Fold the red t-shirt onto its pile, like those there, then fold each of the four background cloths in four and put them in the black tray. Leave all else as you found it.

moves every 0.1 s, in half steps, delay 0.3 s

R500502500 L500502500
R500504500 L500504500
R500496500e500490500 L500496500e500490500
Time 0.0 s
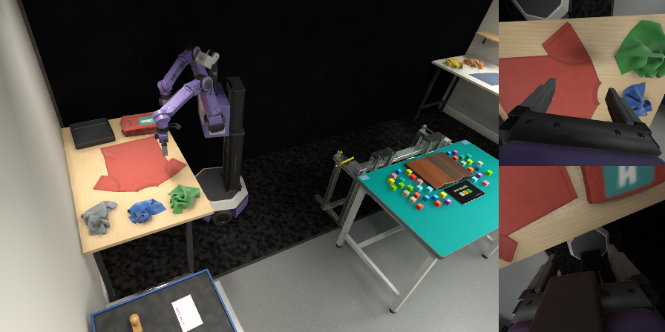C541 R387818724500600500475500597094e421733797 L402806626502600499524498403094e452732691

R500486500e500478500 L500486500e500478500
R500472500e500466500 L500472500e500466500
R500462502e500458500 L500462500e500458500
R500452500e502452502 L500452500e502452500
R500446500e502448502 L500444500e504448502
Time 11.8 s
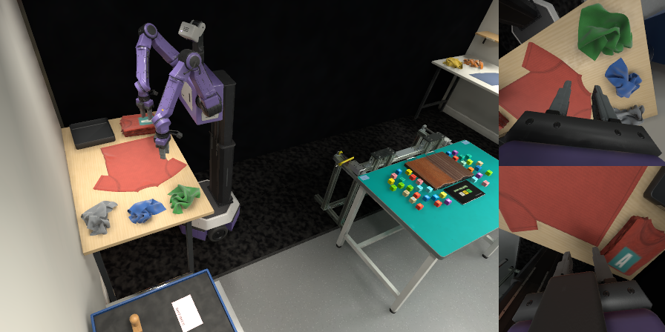C541 R364806691500600500408500538040e361690752 L409798602501600498476498403040e441677637

R484566537500460500500e470534505 L503576568500540500500
R486562535500460500500e472534507 L505572568502540502500
R488560533500460502500e474532505 L509566569502540502500
R492558534500460502500 L513562569502540502500
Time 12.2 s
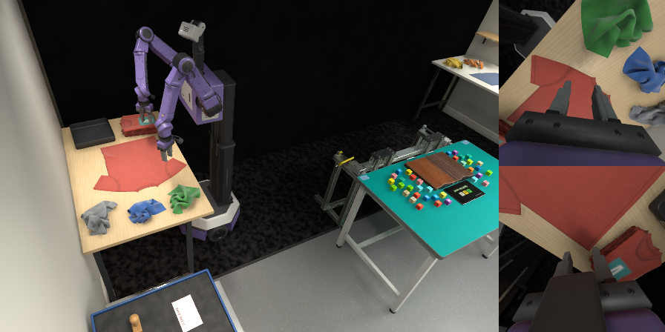C541 R361818698501600500401501515040e355696752 L410811613501600497453498411040e434681633

R496560534500460500500 L515562569500540500500
R498560534500462500500 L515562569500538500500
R498564532500464500500 L513562569500536500500
R499566528500466500500 L515564569500534500500
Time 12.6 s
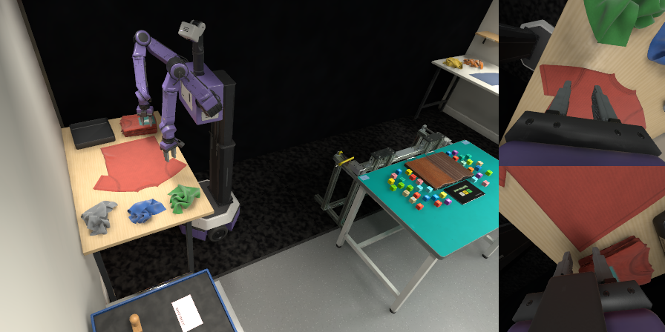C541 R360827704501600500400501490040e350702753 L412822625500600498433498426040e426687631

R501570526500468500500e475546487 L519572567500532500500
R503572524500470500500e475550487 L521578565502530500500
R503574520500476502500e475554483 L521580559502526500500
R505574514500480502500 L517578551502520502500
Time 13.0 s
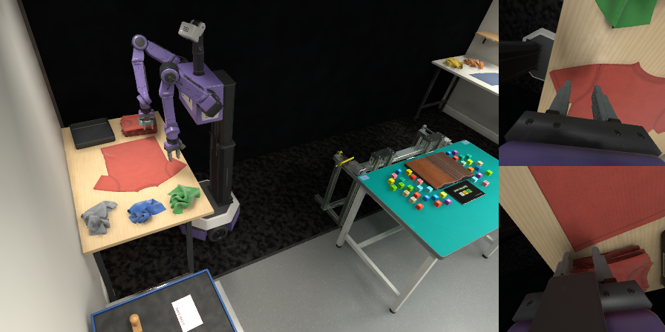C541 R359838710501600500405501469040e346709751 L415833637500600497419498442040e414696634

R505566510500486500500 L516566541500514502500e457572514
R506554508500490500500 L514554531500510500500e470556503
R502534504 L509534518500506500500e484534497
Le494516498
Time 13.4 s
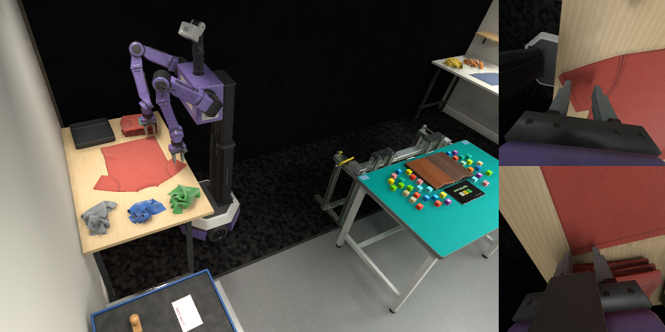C541 R360850713501600500410501457040e342718747 L419845647499600498412498453040e404711639

hold
hold
hold
hold
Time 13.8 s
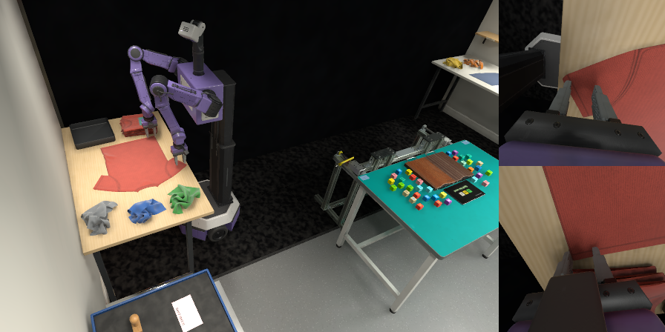C541 R360854714501600500411501455040e341722747 L420849649499600498410498456040e402715638

hold
R500508500 L502508498
R500510500 L500510498
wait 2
R500508500 L500508500
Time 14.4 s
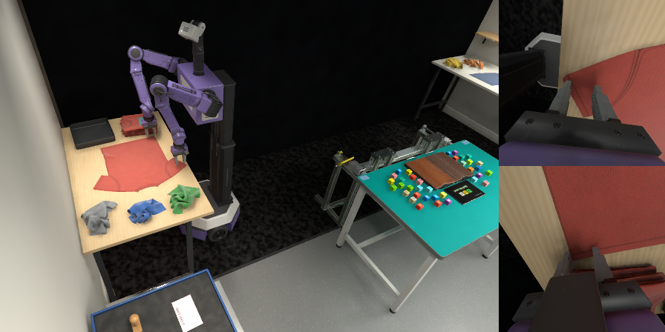C541 R360854714500600500411501455040e341722747 L420849649499600498410499455040e402715638

hold
hold
R500514500 L500514500
R498522500 L500520500
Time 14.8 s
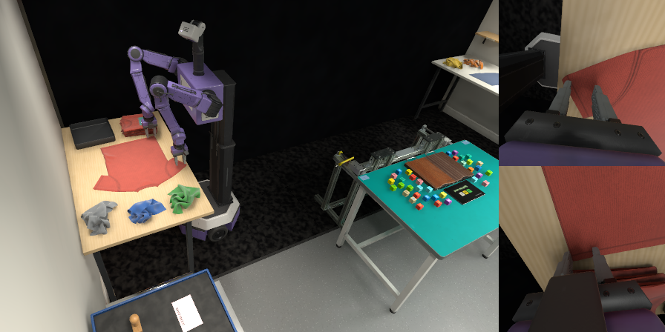C541 R360854714500600500411501455040e341722747 L420850649499600498410499455040e402716638

R498528500 L502526500e493524486
R498530500 L502528500e493526482
R498530498 L502528500e493526480
R498528498 L500528498e495526482
